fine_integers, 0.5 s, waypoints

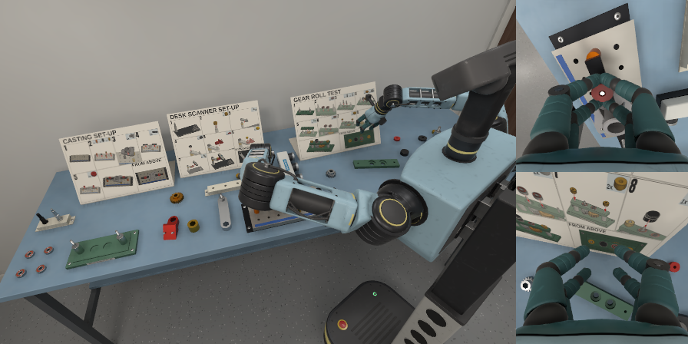R 520 -332 998, 48 -10 -87, -20 -98 0, 32, tips 19 -24 131, 19 24 131, -19 24 131, -19 -24 131. L 507 252 942, 0 0 -100, 73 -69 0, 0, tips 20 4 128, 19 -7 129, -19 -5 129, -19 6 130. Base. Camera -106 648 1740, 63 -39 -67, -59 -81 -9
52008,-33187,99793,29778,-3036,7753,3218,1879,-2408,13086,1857,2430,13091,-1857,2436,13073,-1857,-2430,13079,50712,25193,94173,28859,12401,-5,0,2020,406,12824,1857,-701,12936,-1857,-468,12919,-1857,603,13017,0,0,0

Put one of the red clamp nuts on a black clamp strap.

51990,-33183,99795,29780,-3036,7754,3264,1880,-2411,13082,1857,2455,13090,-1857,2492,13068,-1857,-2451,13075,50710,25176,94221,30491,-7393,21,0,1863,-1257,11805,1857,2266,10850,-1857,2352,10914,-1857,-2515,10793,3,0,1
